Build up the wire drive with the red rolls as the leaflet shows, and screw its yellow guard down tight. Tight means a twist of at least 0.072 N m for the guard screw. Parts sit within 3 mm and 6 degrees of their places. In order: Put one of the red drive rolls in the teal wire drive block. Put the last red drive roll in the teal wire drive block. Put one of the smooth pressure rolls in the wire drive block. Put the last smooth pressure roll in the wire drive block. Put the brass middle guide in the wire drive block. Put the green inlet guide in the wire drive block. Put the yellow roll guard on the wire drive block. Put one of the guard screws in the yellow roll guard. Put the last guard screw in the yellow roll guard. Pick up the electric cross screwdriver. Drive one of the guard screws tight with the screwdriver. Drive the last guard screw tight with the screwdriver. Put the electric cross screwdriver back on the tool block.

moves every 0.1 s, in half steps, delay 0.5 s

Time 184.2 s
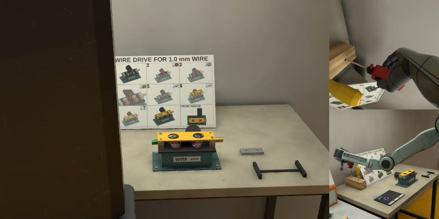C525 R424620610592539506492503600036t520527648i528582650m505582649r484582646e412601499

hold
hold
hold
hold
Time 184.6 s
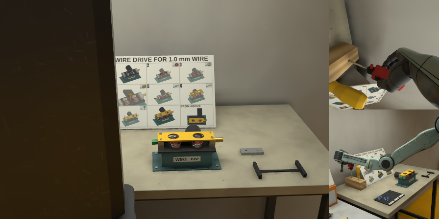C525 R424623610592539506493503600036t519527648i528582650m505582649r483581646e412601499

R500512500
R500524500
R501532498
R500534500
R498538499
R500534497
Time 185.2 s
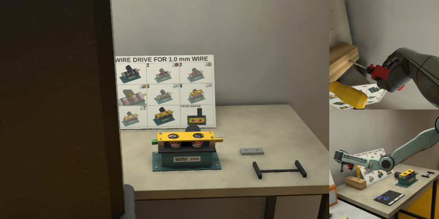C525 R424623610592539506493503600036t519527648i528582650m505582649r483581646e412601499

R500528497
R500518500
R500508500
hold
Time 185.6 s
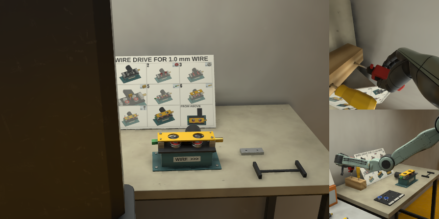C525 R424631610592539506493503600036t519527648i528582650m505582649r483581646e412601499

hold
hold
hold
R500496497
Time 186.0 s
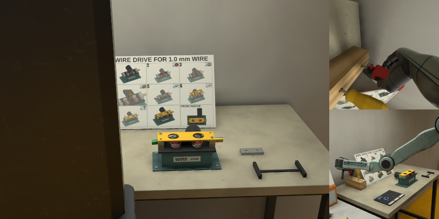C525 R424636610592539506493503600036t519527648i528582650m505582649r483581646e412601499

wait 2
Rt499526493i500484496m500493498
Rt499509498i500494499m500498499r500499500
Rt500499500i500501500m500501500r500501500
hold
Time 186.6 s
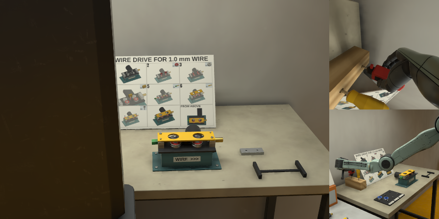C525 R424636610592539506493503600036t520527648i528582650m505582649r483581646e412602499

Rt499500500i500501500m500501500r500501500
Rt499500500m500501500r500502500
Rt499498500i500502500m500503500r500503500
Rt499495500i500507500m500506500r500508500
Rt499492500i499510500m500509500r500511500
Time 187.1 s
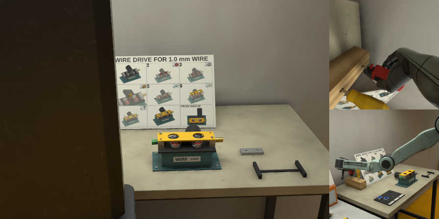C525 R424636610592539506493503600040t521525649i528584650m505583650r483582646e412602499

Rt500492500i499510500m500511500r500512499
Rt500494500
Rt500497500
Rt500499500
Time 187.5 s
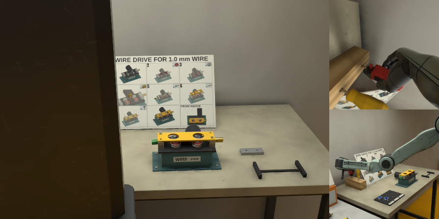C525 R424636610592539506493503600045t520523649i528587650m505587650r483587646e412601499

hold
R498498499
R488486496500496500500
R475472493500490500500
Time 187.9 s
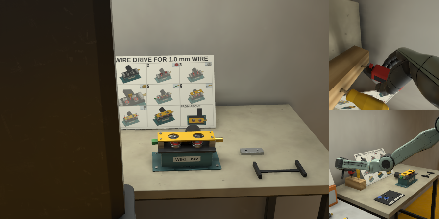C525 R424636610592539506493503600064t519514649i527597650m505598650r483598645e412601499

R457456487500484500500
R445440482500480500500
R447432476500476500500
R454430474500476500500
R464432474501478498500
R469438475501480498500
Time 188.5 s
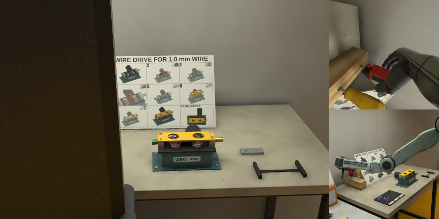C525 R420632609591539511487503599064t519514649i527597650m505598650r483598645e411606495

R476454481498486499500
R484470488498492499500
R492486494500496500500
R497494498
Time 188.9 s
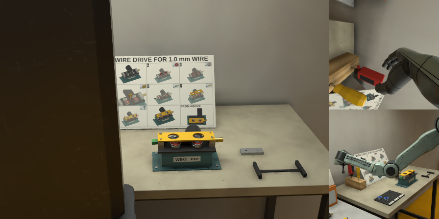C525 R409617604588540527469503595064t519514649i527597650m505598650r483598645e410613488

R500498500
hold
hold
hold
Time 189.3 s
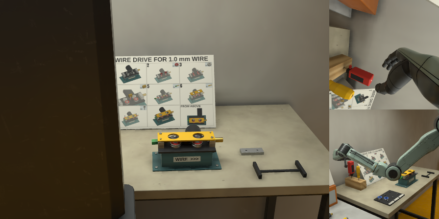C525 R404608601585539536459503591064t519514649i527597650m505598650r483598645e410615485

hold
R500502503
hold
R500500500
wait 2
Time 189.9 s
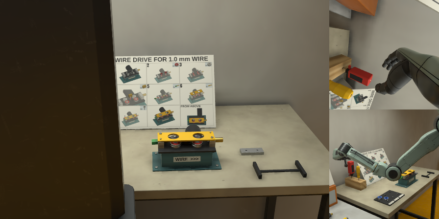C525 R404607601585539536459503591064t519514649i527597650m505598650r483598645e410614485

hold
hold
hold
hold
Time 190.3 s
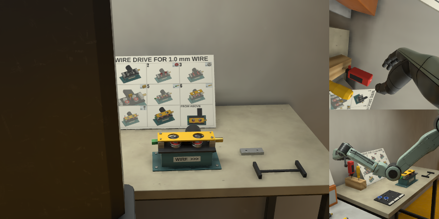C525 R404608601585539536459503591064t519514649i527597650m505598650r483598645e410614486

hold
hold
hold
hold
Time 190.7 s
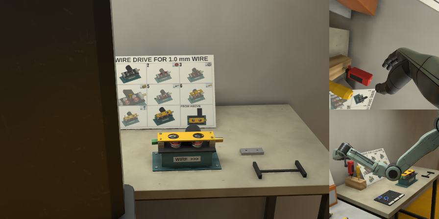C525 R404608601585539536459503591064t519514649i527597650m505598650r483598645e410614486

hold
hold
hold
hold
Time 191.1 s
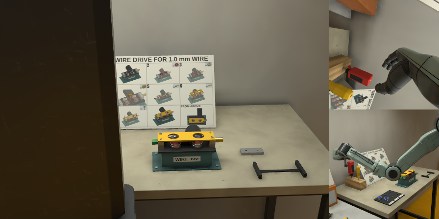C525 R404608601585539536459503591064t519514649i527597650m505598650r483598645e410614486

done
